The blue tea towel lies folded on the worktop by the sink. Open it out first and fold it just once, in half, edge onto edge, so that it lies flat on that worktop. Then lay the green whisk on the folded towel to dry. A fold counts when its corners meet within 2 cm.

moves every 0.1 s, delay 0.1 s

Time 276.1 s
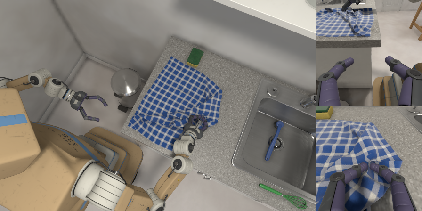C573 R555759314548557567581500441003t500489644i500508644e493735219 L431753321582546465461500408066t500542646i500459647e321731341

hold
Rt500506498
hold
Ri500492497
hold
hold
Rt500506498
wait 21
R499495500
R500491501
R501486502
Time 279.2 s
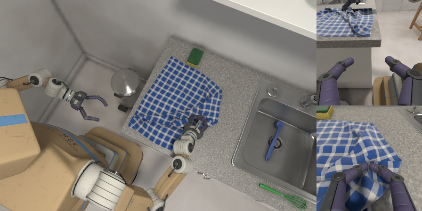C573 R555758314548557567581500441000t500490645i500507645e494735220 L431753321582546465461500408066t500542646i500459647e321731341

R501483502i500491497
R500482502
R501481503i500491496
R502482504501499499500t500507497
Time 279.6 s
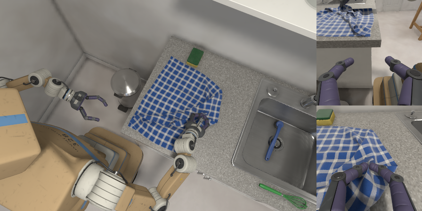C573 R556752315548557567581500441000t500490645i500507645e497734221 L431753321582546465461500408066t500542646i500459647e321731341

R503483505
R502484506501498499500
R503484508501498499500i500490496
R504484509501499499500
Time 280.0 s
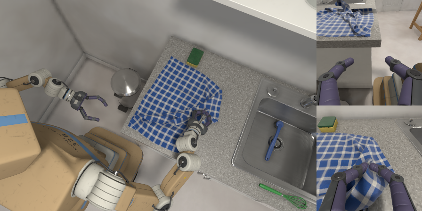C573 R558745318548555569582500443000t500490645i500507645e502732224 L431753321582546465461500408066t500542646i500459647e321731341

R503485510501499499500
R502488508501499499500
R501491505
R500494502
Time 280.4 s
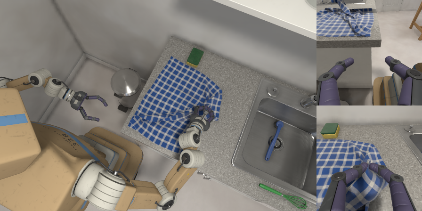C573 R559741322548554570583499444000t500490645i500507645e504730227 L431753321582546465461500408066t500542646i500459647e321731341

hold
hold
hold
hold
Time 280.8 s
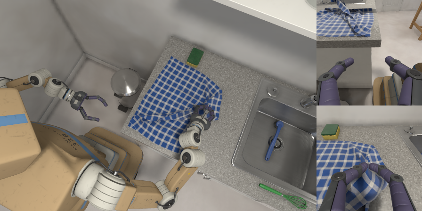C573 R560741322548554570583499444000t500490645i500507645e505730228 L431753321582546465461500408066t500542646i500459647e321731341

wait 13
R499497500
R499495503501499500500
R498491507501497500500
R498488512501496499500
R498485516501496499500
